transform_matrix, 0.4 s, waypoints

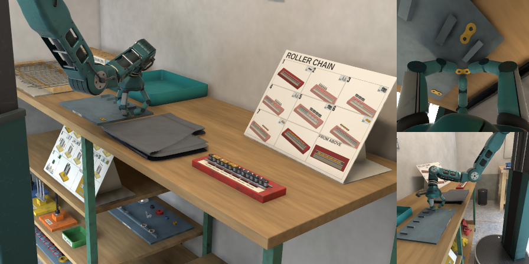R 547 55 10, -1 0 -100, -25 -97 0, 26, tips 0 -22 137, 18 10 136, -18 11 136. Base. Camera -835 -966 551, 83 45 -33, 49 -87 3
matrix: 0.969 -0.247 -0.008 0.547 -0.247 -0.969 0.000 0.055 -0.008 0.002 -1.000 0.010; gripper: 0.026; thumb: 0.000 -0.022 0.137; index: 0.018 0.010 0.136; middle: -0.018 0.011 0.136
base: 0.000 0.000 0.000

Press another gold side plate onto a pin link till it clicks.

matrix: 0.969 -0.247 -0.006 0.547 -0.247 -0.969 -0.001 0.055 -0.006 0.002 -1.000 0.006; gripper: 0.021; thumb: 0.000 -0.017 0.136; index: 0.015 0.009 0.136; middle: -0.015 0.009 0.136
